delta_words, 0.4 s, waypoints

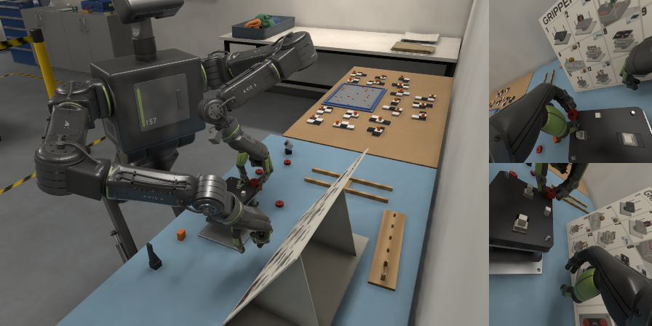R 3 615 677, 0 100 0, 85 0 52, 31, tips 15 24 125, 24 70 125, 6 69 125, -10 40 66, -21 39 59. L 16 539 849, 0 100 0, -100 0 5, 21, tips 15 -29 124, 23 -65 125, 6 -65 125, -10 -40 66, -21 -39 60. Base. Camera 673, -1 50 87, 100 2 0

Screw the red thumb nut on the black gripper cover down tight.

R away 1 open 1t500500500i500500500r500500500l500500500 L away 2 tipaway 1 ccw 4 close 2t501497499i500503499m500501500r500500500l500500500 B500500500
